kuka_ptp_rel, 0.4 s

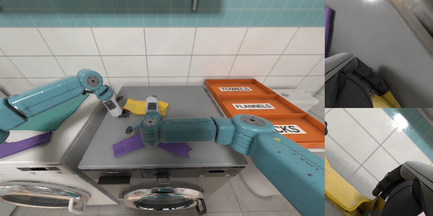R joints 87 6 -92 96 -5 -91 92, 626 49 41, 65 0 -76, 76 0 65, 29, tips 15 26 124, 21 69 125, 4 70 125. L joints 96 43 -79 87 91 -74 -126, 637 202 22, 73 -15 -67, 67 38 64, 58, tips 4 17 120, 21 -56 125, 4 -57 125. Torso joints 183. Base. Head 0 40. Camera 209 0 394, 76 0 -65, 0 -100 0

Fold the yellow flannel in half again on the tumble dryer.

R: PTP_REL {A1 0.15, A2 -2.50, A3 -0.64, A4 -2.90, A5 0.31, A6 0.36, A7 0.68}
R: GRIP(25.6)
R: SET_index({index_x 0.1, index_y -1.8, index_z -0.3})
R: SET_middle({middle_x 0.1, middle_y -1.1, middle_z 0.6})
L: PTP_REL {A1 -0.19, A2 -0.12, A3 -0.09, A4 -0.25, A5 -0.04, A6 0.15, A7 -0.15}
SET_torso({t1 1.3})
